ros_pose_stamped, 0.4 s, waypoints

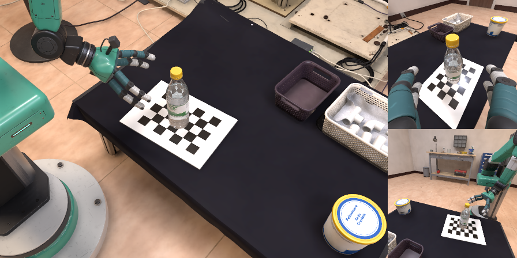R 161 429 183, 63 55 -56, 65 -76 -1, 126, tips 19 -74 147, 18 74 146, -18 73 146, -18 -74 146. Camera 691 17 868, -39 44 -81, 75 66 0
pose: {position: {x: 0.1611, y: 0.4289, z: 0.1826}, orientation: {x: -0.827, y: -0.306, z: -0.440, w: 0.168}}
gripper: {position: 0.1261}
thumb: {thumb_x: 0.0185, thumb_y: -0.0743, thumb_z: 0.1467}
index: {index_x: 0.0184, index_y: 0.0737, index_z: 0.1465}
middle: {middle_x: -0.0184, middle_y: 0.0734, middle_z: 0.1464}
ring: {ring_x: -0.0184, ring_y: -0.0739, ring_z: 0.1465}

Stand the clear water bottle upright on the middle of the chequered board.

pose: {position: {x: 0.1381, y: 0.4087, z: 0.2141}, orientation: {x: -0.828, y: -0.306, z: -0.440, w: 0.166}}
thumb: {thumb_x: 0.0185, thumb_y: -0.0735, thumb_z: 0.1468}
index: {index_x: 0.0184, index_y: 0.0741, index_z: 0.1463}
middle: {middle_x: -0.0184, middle_y: 0.0737, middle_z: 0.1463}
ring: {ring_x: -0.0184, ring_y: -0.0742, ring_z: 0.1463}
